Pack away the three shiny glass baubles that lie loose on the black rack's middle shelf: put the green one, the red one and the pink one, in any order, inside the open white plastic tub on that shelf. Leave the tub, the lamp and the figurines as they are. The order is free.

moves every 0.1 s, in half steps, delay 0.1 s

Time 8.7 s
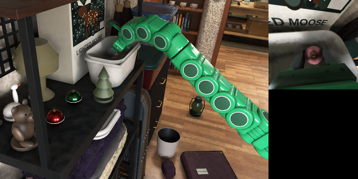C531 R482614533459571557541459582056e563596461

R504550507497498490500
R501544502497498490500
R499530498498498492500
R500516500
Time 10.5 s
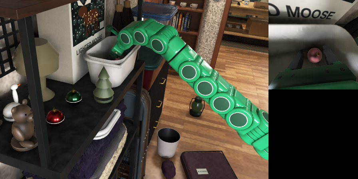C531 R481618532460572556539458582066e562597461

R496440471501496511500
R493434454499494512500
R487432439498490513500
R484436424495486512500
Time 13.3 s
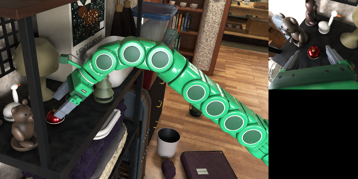C531 R445616414434574485469491595084e554594419

hold
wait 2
R493520499
R485540497
R482548496
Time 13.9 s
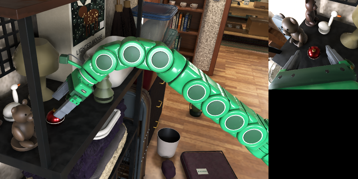C531 R445617414434573485469491595084e554593419

R483546498
R488534499
R493526499
R497514499
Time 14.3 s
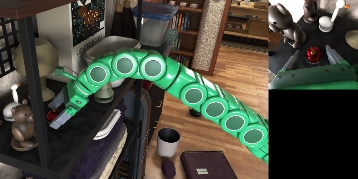C531 R441627414434574485469491595084e552596419

hold
R500500500
hold
R500500500500500500469
hold
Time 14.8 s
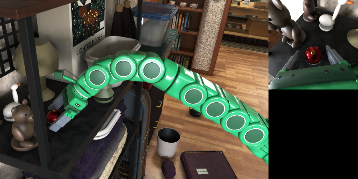C531 R441629414434574485469491595084e552596418

hold
hold
R500496500
R509474500
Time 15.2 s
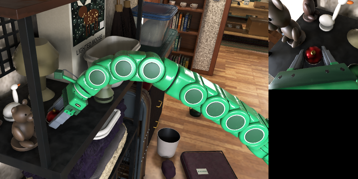C531 R441629414434574485469491595056e552596418

R517452502
R524442510
R522446515500502500500
R513464511
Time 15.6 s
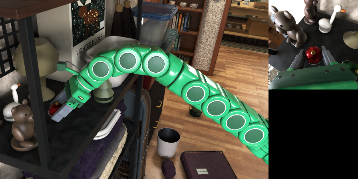C531 R444620414434574485469491595056e554594419

hold
R501500502
hold
R500498500
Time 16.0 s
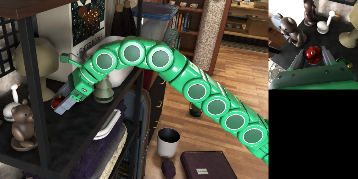C531 R446616416434574486470491595056e554593420

hold
R507488510501504502500
R520466528503508501500
R531452549503510501500
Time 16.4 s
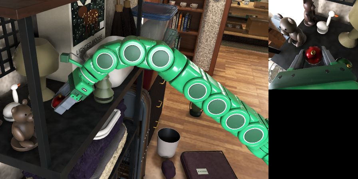C531 R446615417433573487471491595056e556591419

R535444565504514503500
R540442578505518502500
R540444583505520502500
R536450588505520502500
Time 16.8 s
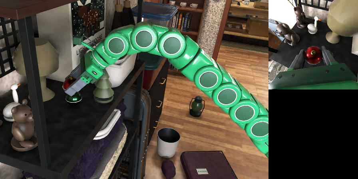C531 R454603430431573496481488597056e563583423

R534452588506520503500
R534456593506520503500
R533458596505522502500
R530466598505522502500e506498536
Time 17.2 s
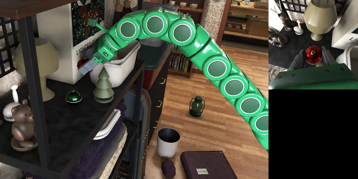C531 R462593449430571509496483599056e570577429

R527476601507520501500e507500539
R528484603507520501500
R524492600505520502500
R521502602506520499500
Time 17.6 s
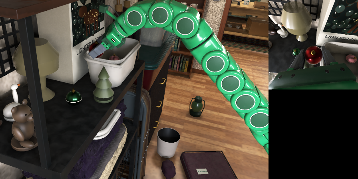C531 R469588471432570523511479597056e571577437

R517516600505520497500
R513532600505518497500
R509544597506516494500
R508552591505516493500
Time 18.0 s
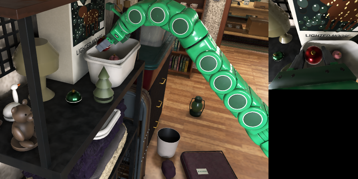C531 R474591493437570535525475594056e570581445

R507562585504516491500
R505566572503512489500
R499574553502508487500e477538528
R498574538500506487500
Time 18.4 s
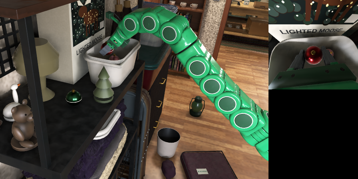C531 R475603511446572543533471590056e564591453

R499564523498504488500
R499562512498500488500
R500556504497498490500
R503548501497500490500
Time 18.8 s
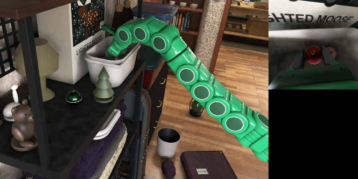C531 R475618517455578544532469589056e559599457

R503538501497500490500
R501524497496498493500
R502512499
R500502500500500500500
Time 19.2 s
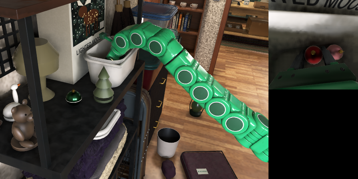C531 R475627517459581541529469590056e557602458

hold
hold
hold
R500500500500500500510
hold
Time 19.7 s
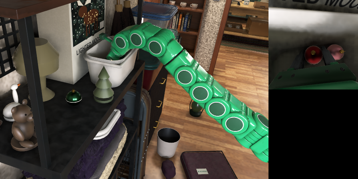C531 R475627517459581541529469590056e558601458

hold
hold
hold
hold
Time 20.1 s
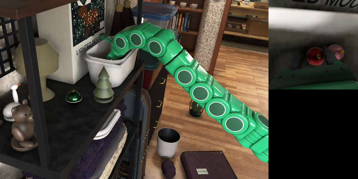C531 R475627517459581541529469590066e558601458

R500476496503502505500
R499454494504502512500
R497442490505500513500
R493440488503500514500e517474493
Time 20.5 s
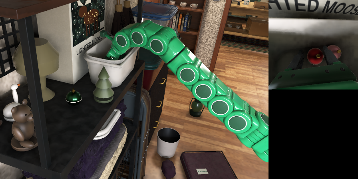C531 R475622516456579543531469590066e560597456

R493430479503498514500
R497424472501494515500
R499418451500490516500
R502416436499490514500
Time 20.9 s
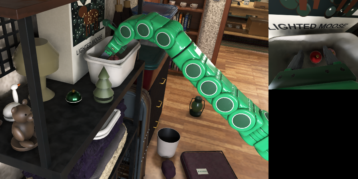C531 R474608512448573544533470590066e563591454

R501426422498488508500
R500436411498486505500
R493458402496484502500
R487478396497482499518
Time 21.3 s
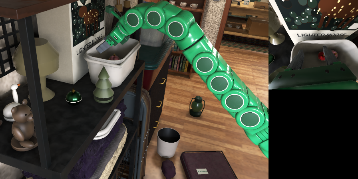C531 R474592496438569538527473593066e569581445

R475506395497482495500
R471522395496482493500
R467538400498482492500
R467550409497482490500
